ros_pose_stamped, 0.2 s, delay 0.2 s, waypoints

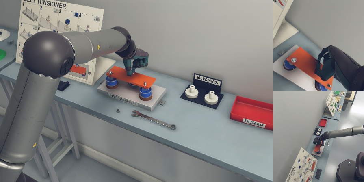R 663 3 958, -2 -1 -100, 99 11 -2, 1, tips 16 34 106, 20 58 107, 7 43 66, -10 40 59, -21 40 53. Base. Camera -100 -523 1641, 64 43 -64, 52 -85 -6
pose: {position: {x: 0.6628, y: 0.0030, z: 0.9585}, orientation: {x: -0.667, y: -0.745, z: 0.012, w: 0.002}}
gripper: {position: 0.0014}
thumb: {thumb_x: 0.0165, thumb_y: 0.0343, thumb_z: 0.1057}
index: {index_x: 0.0201, index_y: 0.0581, index_z: 0.1069}
middle: {middle_x: 0.0067, middle_y: 0.0433, middle_z: 0.0660}
ring: {ring_x: -0.0100, ring_y: 0.0401, ring_z: 0.0591}
little: {little_x: -0.0215, little_y: 0.0401, little_z: 0.0533}
base: {forward: 0.0000, left: 0.0000, turn_left: 0.000}

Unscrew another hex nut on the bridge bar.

pose: {position: {x: 0.6641, y: 0.0023, z: 0.9582}, orientation: {x: -0.435, y: -0.900, z: 0.003, w: 0.003}}
gripper: {position: 0.0002}
thumb: {thumb_x: 0.0189, thumb_y: 0.0435, thumb_z: 0.1010}
index: {index_x: 0.0207, index_y: 0.0483, index_z: 0.1021}
middle: {middle_x: 0.0067, middle_y: 0.0438, middle_z: 0.0640}
ring: {ring_x: -0.0100, ring_y: 0.0412, ring_z: 0.0570}
little: {little_x: -0.0213, little_y: 0.0408, little_z: 0.0524}
base: {forward: -0.0002, left: -0.0004, turn_left: 0.000}
